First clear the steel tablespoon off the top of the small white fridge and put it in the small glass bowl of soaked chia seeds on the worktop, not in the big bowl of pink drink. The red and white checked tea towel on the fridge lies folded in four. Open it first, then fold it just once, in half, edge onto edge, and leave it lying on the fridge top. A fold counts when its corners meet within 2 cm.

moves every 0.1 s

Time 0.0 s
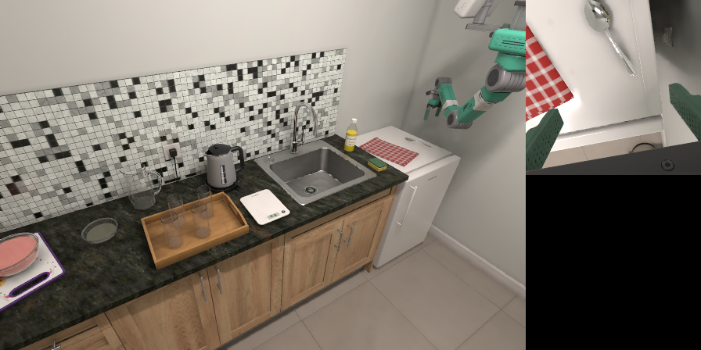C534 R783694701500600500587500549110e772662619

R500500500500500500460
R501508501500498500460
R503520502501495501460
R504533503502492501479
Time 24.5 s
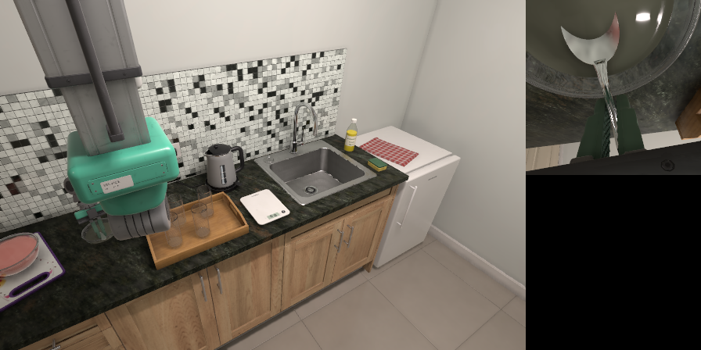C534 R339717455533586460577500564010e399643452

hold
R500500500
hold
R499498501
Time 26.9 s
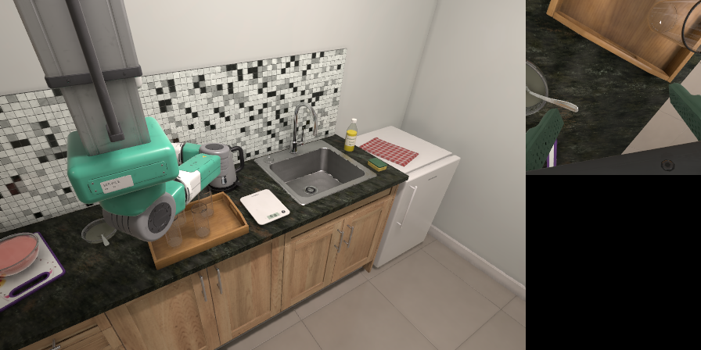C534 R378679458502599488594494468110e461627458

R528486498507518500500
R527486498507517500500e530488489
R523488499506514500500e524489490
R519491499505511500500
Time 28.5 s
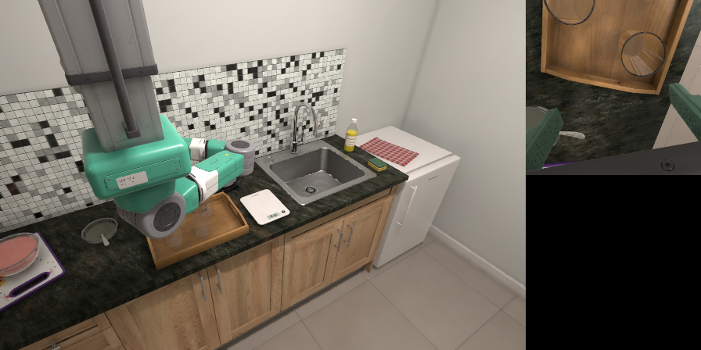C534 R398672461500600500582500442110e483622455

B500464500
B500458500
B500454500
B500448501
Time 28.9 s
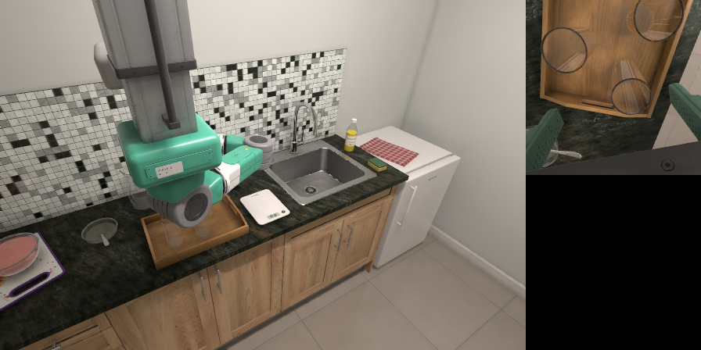C534 R414672470500600500582500442110e497622463

B500444501
B500440500
B500436500
B500432500
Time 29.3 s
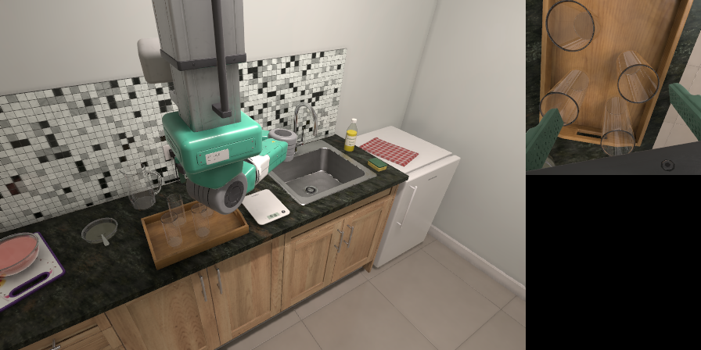C534 R435672482500600500582500442110e518622475

B500429500
B500427500
B500426501
B500424501
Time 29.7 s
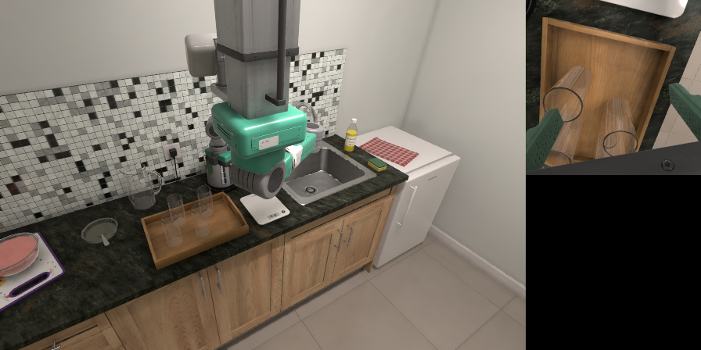C534 R462672497500600500582500443110e545622490

B499424500
B499423500
B500422500
B501423500
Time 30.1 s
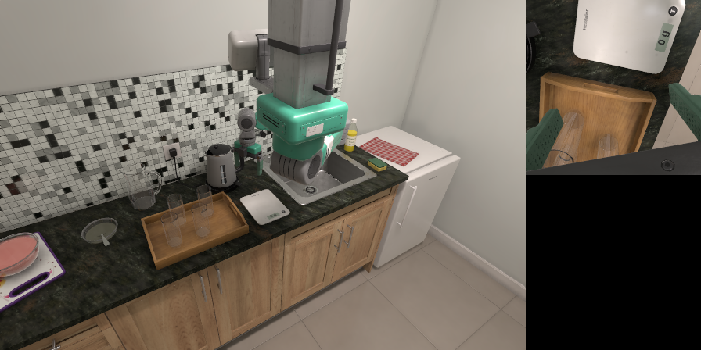C534 R489672513500600500582500443110e572622506

B500423500
B499425501
B500428501
B500430500
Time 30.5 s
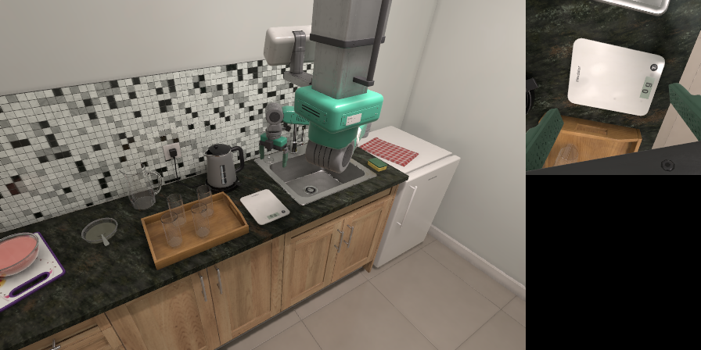C534 R516672529500600500582500443110e599622521

B499434500
B500437500
B500441500
B500445500
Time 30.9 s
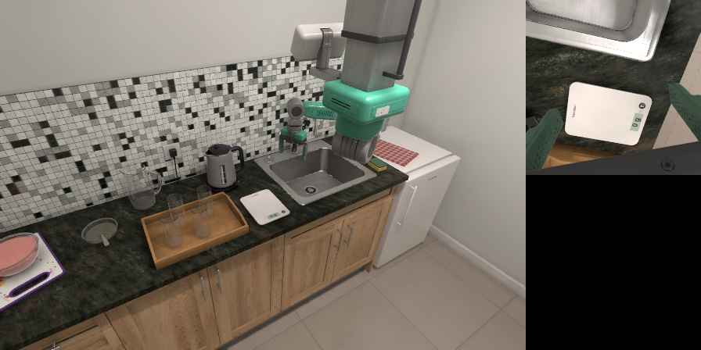C534 R539672541500600500582500443110e622622534

B500450500
B500455500
B499460500
B500465501
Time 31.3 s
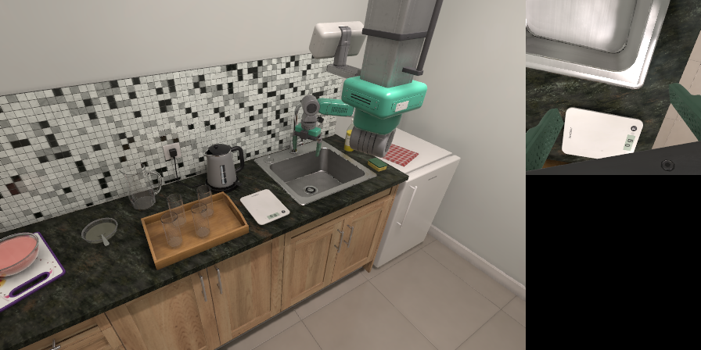C534 R555672550500600500582500443110e639622544

B500471501
B500477500
B500483500
B500489500
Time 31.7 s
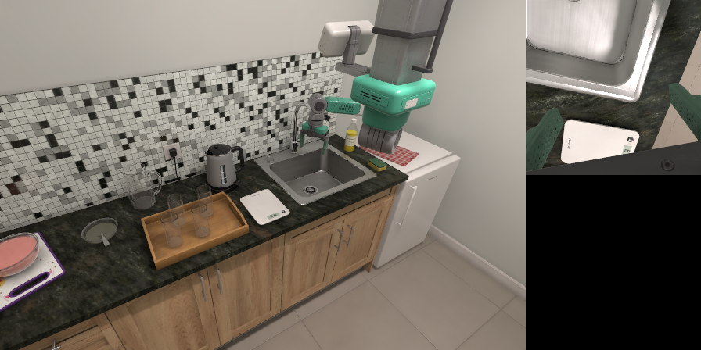C534 R562672555500600500582500443110e648622549

hold
B500497500
B500493500
B500485500
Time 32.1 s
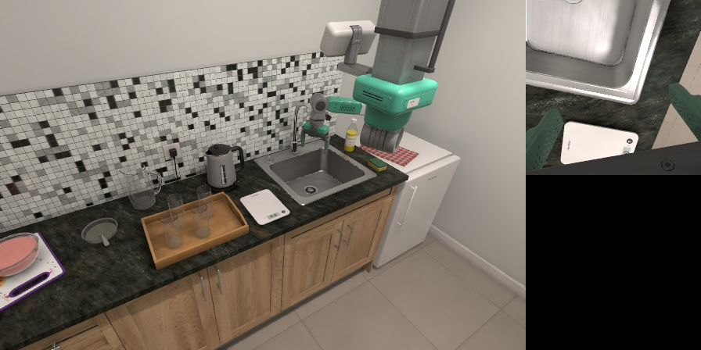C534 R564672556500600500582500443110e650622550

B500478500
B500472500
B500467500
B500462500
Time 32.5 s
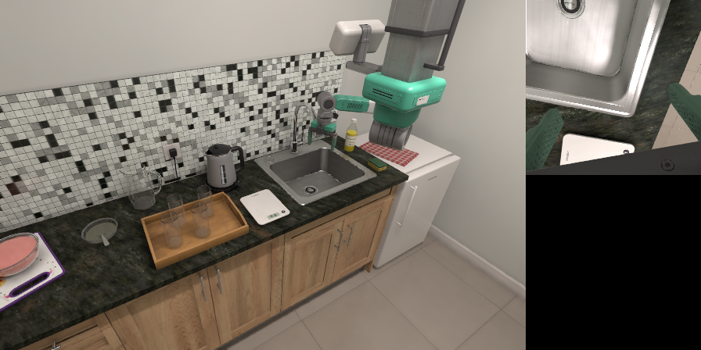C534 R574672562500600500582500443110e659622556

B500456500
B499451500
B499447500
B500443500
